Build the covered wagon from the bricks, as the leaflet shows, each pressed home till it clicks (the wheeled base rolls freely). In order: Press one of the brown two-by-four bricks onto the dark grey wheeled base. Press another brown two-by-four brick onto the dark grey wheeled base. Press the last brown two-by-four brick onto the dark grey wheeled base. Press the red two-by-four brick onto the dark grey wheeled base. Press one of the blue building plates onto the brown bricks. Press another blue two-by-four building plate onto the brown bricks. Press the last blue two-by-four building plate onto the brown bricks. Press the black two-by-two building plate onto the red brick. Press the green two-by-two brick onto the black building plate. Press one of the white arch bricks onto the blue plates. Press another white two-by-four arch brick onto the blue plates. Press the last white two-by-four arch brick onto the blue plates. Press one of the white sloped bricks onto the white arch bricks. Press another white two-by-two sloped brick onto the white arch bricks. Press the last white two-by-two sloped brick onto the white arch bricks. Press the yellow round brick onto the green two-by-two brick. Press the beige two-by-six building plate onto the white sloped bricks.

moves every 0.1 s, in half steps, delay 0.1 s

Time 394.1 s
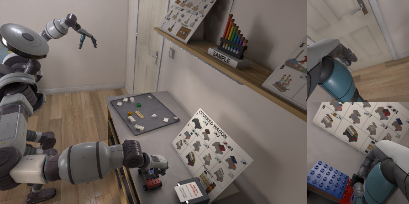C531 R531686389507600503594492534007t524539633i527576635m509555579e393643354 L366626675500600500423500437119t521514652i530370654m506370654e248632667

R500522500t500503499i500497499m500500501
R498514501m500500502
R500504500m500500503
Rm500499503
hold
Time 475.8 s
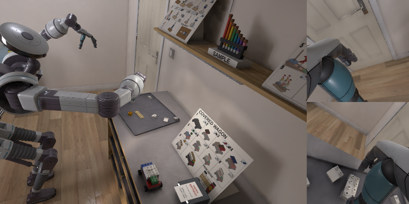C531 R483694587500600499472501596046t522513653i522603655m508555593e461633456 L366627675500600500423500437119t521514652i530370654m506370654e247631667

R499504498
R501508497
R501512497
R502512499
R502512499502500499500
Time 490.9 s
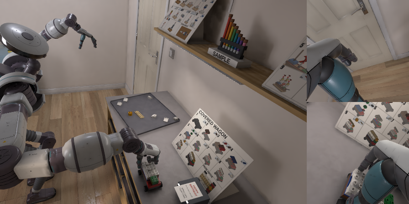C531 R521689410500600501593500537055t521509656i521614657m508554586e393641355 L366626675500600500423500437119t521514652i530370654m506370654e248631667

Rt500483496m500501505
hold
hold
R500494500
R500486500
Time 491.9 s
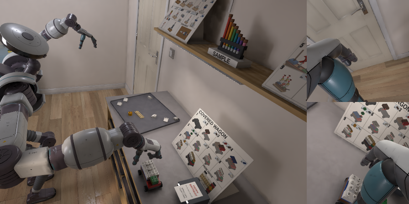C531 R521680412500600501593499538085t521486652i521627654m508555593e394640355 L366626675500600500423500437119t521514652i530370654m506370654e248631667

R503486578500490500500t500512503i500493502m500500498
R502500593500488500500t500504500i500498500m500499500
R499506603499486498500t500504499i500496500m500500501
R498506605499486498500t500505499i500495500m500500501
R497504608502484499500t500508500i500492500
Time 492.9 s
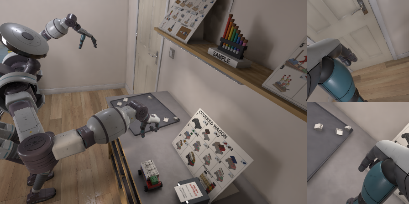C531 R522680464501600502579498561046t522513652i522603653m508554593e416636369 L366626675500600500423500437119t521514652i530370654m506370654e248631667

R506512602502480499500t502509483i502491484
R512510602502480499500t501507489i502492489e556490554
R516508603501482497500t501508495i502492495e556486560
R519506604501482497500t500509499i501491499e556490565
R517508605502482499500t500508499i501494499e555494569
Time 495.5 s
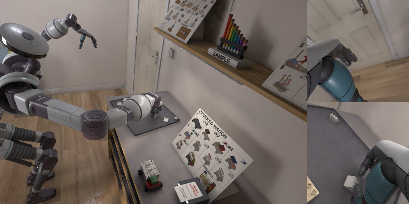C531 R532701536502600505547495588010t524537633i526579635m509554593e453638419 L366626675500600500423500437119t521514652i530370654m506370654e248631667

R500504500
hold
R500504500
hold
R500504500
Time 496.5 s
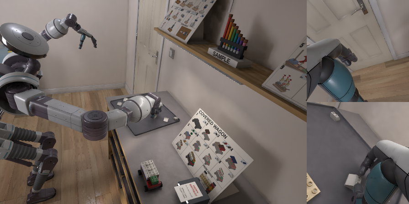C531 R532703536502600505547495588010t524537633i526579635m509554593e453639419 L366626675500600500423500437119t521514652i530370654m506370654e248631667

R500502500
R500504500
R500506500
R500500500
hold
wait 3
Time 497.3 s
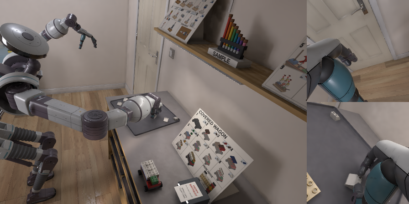C531 R532703536502600505547495588010t524537633i526580635m509554593e453639419 L366626675500600500423500437119t521514652i530370654m506370654e248632667

hold
Rt500501500i500498500
Rt500505500i500495500
hold
Rt500499500i500499500
Rt500501498i500498498m500500499
Rt501503498i501497498m500500496
R500502500
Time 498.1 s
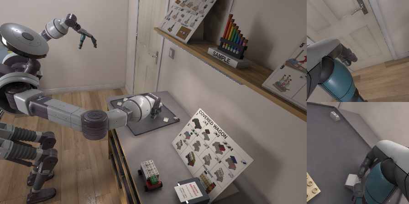C531 R532703536502600505547495588008t524538633i526578635m509554593e453639419 L366626675500600500423500437119t521514652i530370654m506370654e248632667

R500502500t501504499i501496499m500500496
Rt500505499m500500496
Ri500495498m500500496
Rt501506498i501494498m500500496
hold
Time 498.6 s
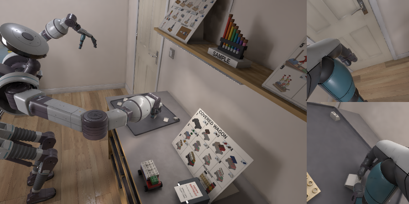C531 R532703536502600505547495588008t524538633i526578635m509555586e453639419 L366626675500600500423500437119t521514652i530370654m506370654e248632667

Rm500500496
hold
Rm500500496
hold
Rm500501498
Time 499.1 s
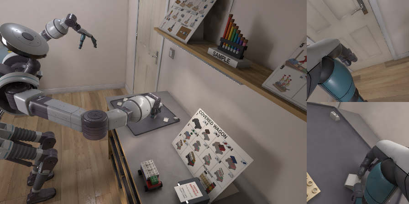C531 R532703536502600505547495588008t524538633i527577636m509555580e453639419 L366626675500600500423500437119t521514652i530370654m506370654e248632667

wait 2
R500500500
R500498500
R500494500
R501490502
R501488502
R500490500
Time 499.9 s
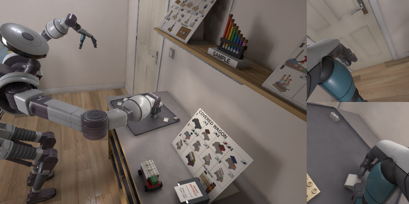C531 R532702536502600505547495588008t524538633i527577636m509556579e453638419 L366626675500600500423500437119t521514652i530370654m506370654e248632667

hold
hold
hold
R500496500e498490501 Le493490498
R500488500
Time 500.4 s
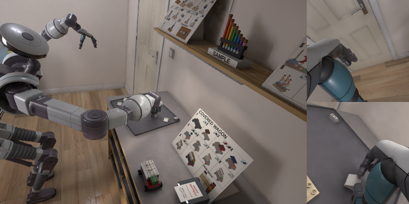C531 R532701536502600505547495588008t524538633i527577636m509556579e453638419 L366627675500600500423500437119t521514652i530370654m506370654e248632667

R500476500
R499472496
R500454494499504498500
R498446484499508498500
R494446466500516500500
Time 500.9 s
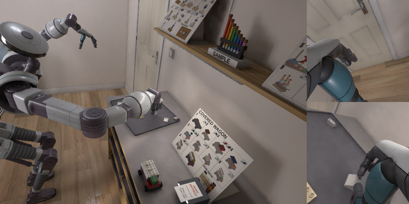C531 R532692535503600504549495587008t524538633i527577636m509556579e452635418 L367627675500600500423500437119t521514652i530370654m506370654e247630667

R491452446501524502500e478472451
R489466429500530500500e468474437 Le500500500
R486478420500534500500e464484432
R486484422500534500500
R488492426500536500500
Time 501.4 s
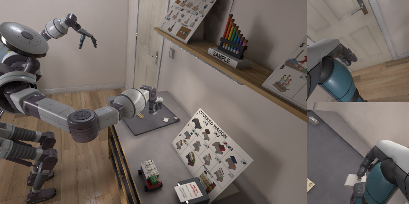C531 R529682518504600504569494572008t524538633i527577636m509556579e446629404 L366627675500600500423500437119t521514652i530370654m506370654e247631667

R490486433500536500500
R488488434498536501500
R488486438498534501500
R491488440498534501500e475494467
R491488440498536501500
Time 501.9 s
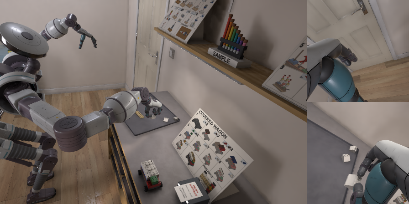C531 R526679500505600503589494545008t524538633i527577636m509556579e437629391 L366626675500600500423500437119t521514652i530370654m506370654e248631667

R489490440498536501500
R491492440498536501500
R494490443498536501500
R494490444498534501500
R494492444498534501500
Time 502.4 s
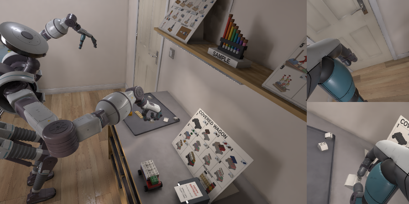C531 R524676484506600501599494513008t524538633i527577636m509556579e431629383 L366626675500600500423500437119t521514652i530370654m506370654e247631667

R494492444498536501500
R495492446498536501500
R495494446498536501500e490496491
R497494446498536501500e491494493
R498492443497536499500e493498492
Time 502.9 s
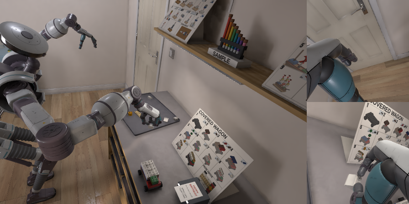C531 R523674469506600500598494480008t524538633i527577636m509556579e427630379 L366626675500600500423500437119t521514652i530370654m506370654e247630667

R498494441498534501500e493502492
R498494441498534501500e493502494
R499494439498536501500e496500495
R496496437498536501500e496500495
R496496437499536503500e495500498
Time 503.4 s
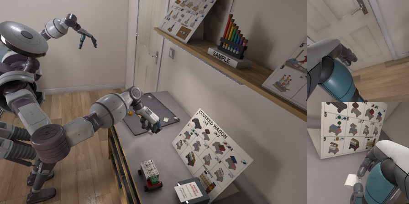C531 R522672452506600498586493449008t524538633i527577636m509556579e424630376 L366626675500600500423500437119t521514652i530370654m506370654e247630667

R499496434497536503500e497500497
R501496434496536501500e497502497
R502498431498536501500e494502496
R503498427498536501500e493502494
R503498420498534501500e491502493
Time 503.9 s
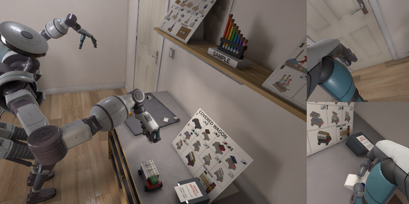C531 R522671434505600496564494424008t524538633i527577636m509556579e422630374 L366627675500600500423500437119t521514652i530370654m506370654e247630667

R502498418499532503500
R503502420499530503500
R504510430498526501500
R503528450498518501500
R502540470498512501500
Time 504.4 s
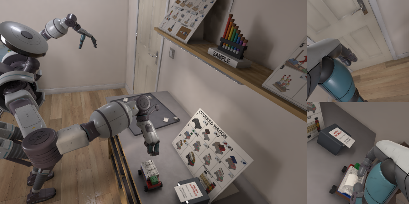C531 R522672414503600495541494409008t524538633i527577636m509556579e419632372 L366626675500600500423500437119t521514652i530370654m506370654e247630667

R501542485
R500534496
R498522501499500498500
R499512503
hold
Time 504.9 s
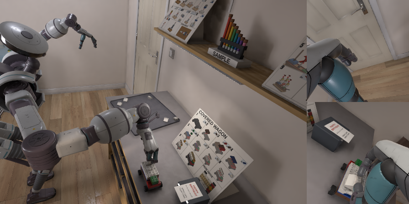C531 R522681411503600494538493408008t524538633i527577636m509556579e418633371 L366626675500600500423500437119t521514652i530370654m506370654e247630667

R500502500
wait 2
R501502502
R501504502
R501506502502500499500
R500506500
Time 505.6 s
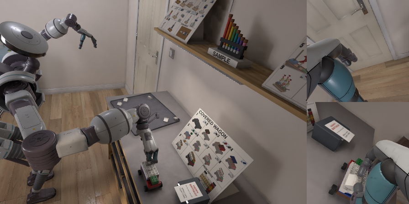C531 R522682411503600494538493408008t524538633i527577636m509556579e418634371 L366626675500600500423500437119t521514652i530370654m506370654e247630667

R500506500
hold
hold
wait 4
R500502500
R500504500
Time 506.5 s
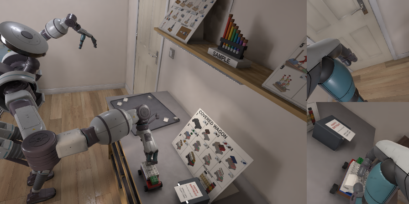C531 R522683411503600495538494408008t524538633i527577636m509556579e418634371 L366626675500600500423500437119t521514652i530370654m506370654e247630667

R500504500
R500504500
R500504500
R500504500
R500504500
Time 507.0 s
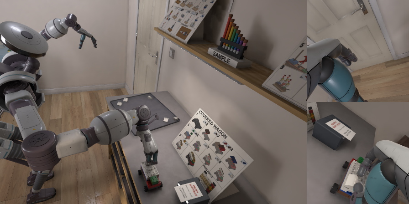C531 R522684411503600495538494408008t524538633i527577636m509556579e418634370 L366626675500600500423500437119t521514652i530370654m506370654e247630667

R500506500
R500500500
hold
hold
R500500500
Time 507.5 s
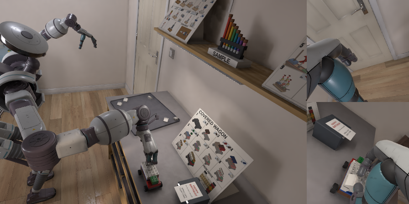C531 R522684411503600495538494408008t524538633i527577636m509556579e418634370 L366627675500600500423500437119t521514652i530370654m506370654e247630667

hold
hold
R500504500
R500508500
R500514500
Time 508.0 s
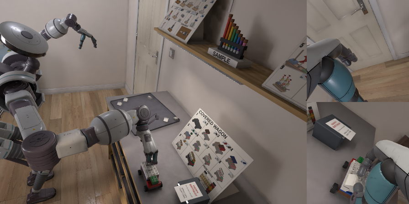C531 R522684411503600495538494408008t524538633i527577636m509556579e418634370 L366626675500600500423500437119t521514652i530370654m506370654e247630667

R500518500
R502518499
R502518499
R502520499
R501520497
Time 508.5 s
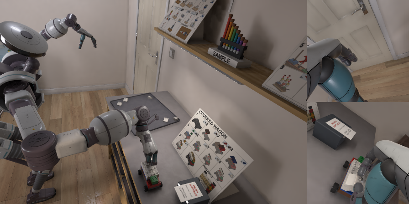C531 R522685412504600495538494408008t524538633i527578635m509556579e418634370 L366626675500600500423500437119t521514652i530370654m506370654e247630667

R501522497
R501524497
hold
R501524497
R501526497
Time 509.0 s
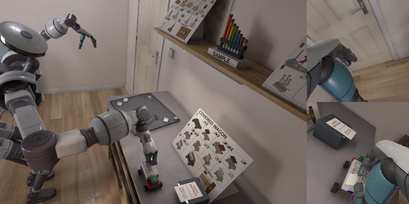C531 R522685412504600495537494408008t524538632i527578635m509556579e418634370 L366627675500600500423500437119t521514652i530370654m506370654e247630667

hold
hold
hold
hold
hold
R503510497501500502500
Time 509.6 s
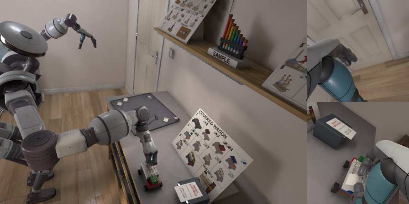C531 R522685412504600495537494408008t524538632i527578635m509556579e418634370 L366627675500600500423500437119t521514652i530370654m506370654e247630667

R500512496
R500510496
R499504498
R497502499
R499498498
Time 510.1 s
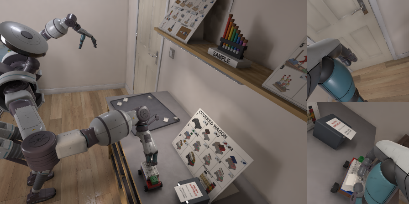C531 R522685411504600495538494408008t524538633i527577635m509556579e418634370 L366626675500600500423500437119t521514652i530370654m506370654e247630667

R499498498
hold
hold
Rt500504498i500496498
Rt500502499i500499499
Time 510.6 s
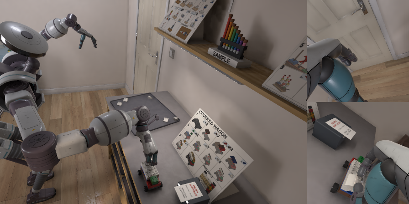C531 R522685411503600495538494408008t524538633i527577636m509556579e418634370 L366626675500600500423500437119t521514652i530370654m506370654e247630667

Rt500499500i500501500
hold
Rt500498500i500501500
Rt500497500i499504500m500499505
Rt500498500i499503500m500500507
Rm500500507
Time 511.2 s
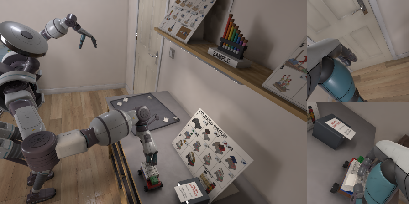C531 R522685411503600495538494407011t524536633i526579636m509555580e418634370 L366626675500600500423500437119t521514652i530370654m506370654e247630667

Rm500500507
Rm500500506
Rm500499505
hold
Rm500500502
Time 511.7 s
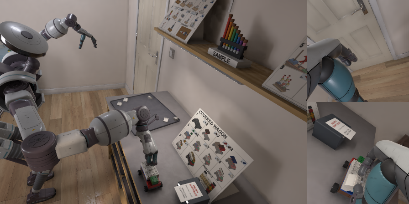C531 R522685411503600495538494407012t524535633i526581636m509555591e418634370 L366626675500600500423500437119t521514652i530370654m506370654e247630667

hold
R500496500
R500488500
R501476502
R500466504
R499464520500496500500
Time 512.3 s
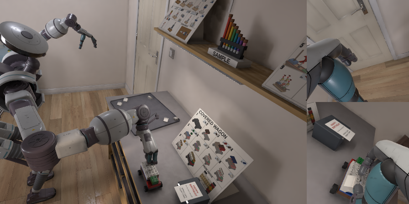C531 R522682411503600495537494407012t524535633i526581636m509554593e418634370 L366626675500600500423500437119t521514652i530370654m506370654e247630667

R499466539501490502500
R501478561501484502500
R502494580500480500500
R500502594500474500500
R501502600500468500500t500501500i500499499e526490525
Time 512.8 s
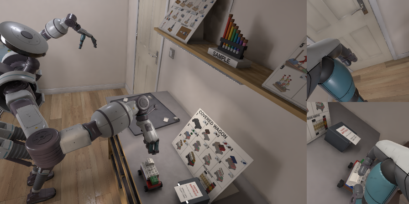C531 R522675424503600496547495412012t524535633i526581636m509554593e421633374 L366626675500600500423500437119t521514652i530370654m506370654e247630667

R499502601501466502500e526488525
R500504598503464501500t500501500i500499500e524490523
R502506593503464501500i500499500m500500499
R506504587502464499500t500503499i500497499m500500497
R513506582502464499500t500499500i500499500m500500501
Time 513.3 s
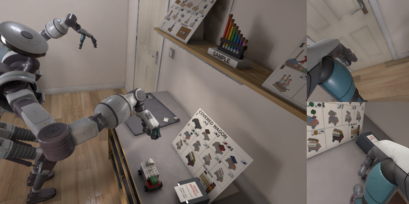C531 R522676450504600497572495431011t524536633i526580635m509554593e428631380 L366626675500600500423500437119t521514652i530370654m506370654e247630667

R521508580503464501500t500501500i500498500m500499500
R528508577503464501500t500500501i500501501m500500502
R532508576503464501500e524494530
R533508571502464499500i500501500e524492530
R534508569502464499500 Le500502500
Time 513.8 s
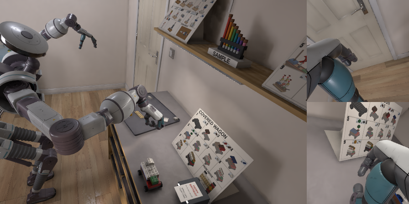C531 R528678472503600498591497459009t524537634i526579635m509554593e435630389 L366626675500600500423500437119t521514652i530370654m506370654e247630667

R538510567502462499500
R543504565502462499500
R546512562502464499500
R549510565502464499500
R549512565502464499500
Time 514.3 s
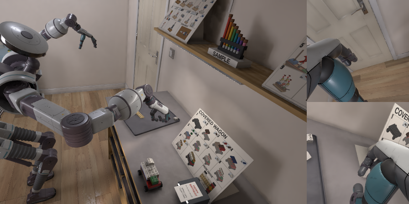C531 R539680490503600499600497492010t524537634i526579635m509554593e442629399 L366626675500600500423500437119t521514652i530370654m506370654e247630667

R552510566502464499500
R554510565502464499500
R556508567502464499500e529502562
R559512568502464499500e529504568
R562512569502464499500e531510578
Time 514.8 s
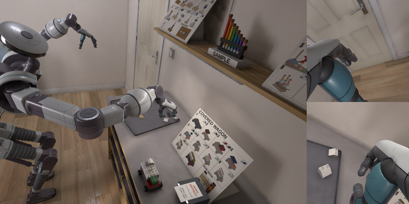C531 R552683508501600500597499525010t524537634i526579635m509554593e450630414 L366626675500600500423500437119t521514652i530370654m506370654e247630667

R564516575500466500500e533516595
R567512578502468499500e531516608
R560518572502472499500
R554524559501478497500
R539538541499482498500
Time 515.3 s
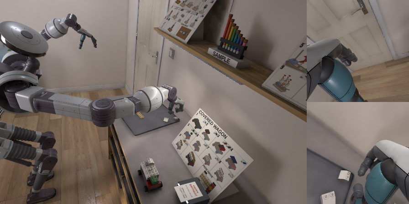C531 R569686528500600501584500554010t524537634i526579635m509554593e459634441 L366626675500600500423500437119t521514652i530370654m506370654e247630667

R524544525501488497500
R514544510501494497500
R507538502
R503524501499498498500
R500514500
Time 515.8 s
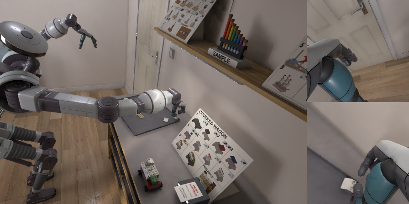C531 R575697535500600501578499562010t524537634i526579635m509554593e460641454 L366626675500600500423500437119t521514652i530370654m506370654e247630667

R500506500500500500500
hold
hold
hold
R499502498
R497506499
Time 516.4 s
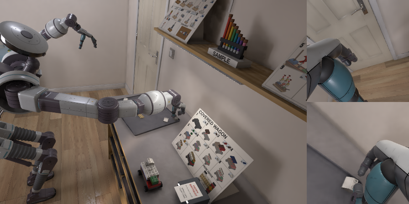C531 R575698535501600500578499562010t524537634i526579635m509554593e460642455 L366626675500600500423500437119t521514652i530370654m506370654e247630667

R497510497
R499510496
R499508498
R498506501
R498506501
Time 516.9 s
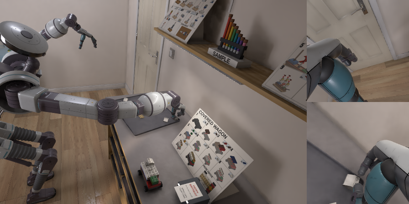C531 R574701534501600500578499562010t524537634i526579635m509554593e460643453 L366626675500600500423500437119t521514652i530370654m506370654e247630667

hold
R501504502
Re500494500
R501504502
hold
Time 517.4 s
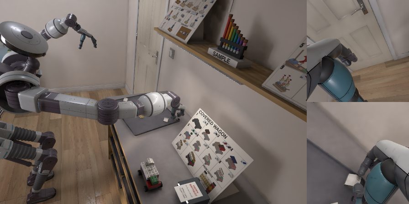C531 R574702534501600500578499562010t524537634i526579635m509554593e460643454 L366627675500600500423500437119t521514652i530370654m506370654e247630667

R500504500
hold
R500504500
R500504500
hold
